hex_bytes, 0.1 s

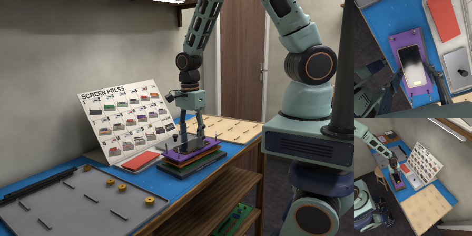R 37 338 881, 0 100 0, -70 0 72, 69. Base. Camera 430, -1 28 96, 100 5 0

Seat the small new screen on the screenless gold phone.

80C7FC7E68008008006E2800800800
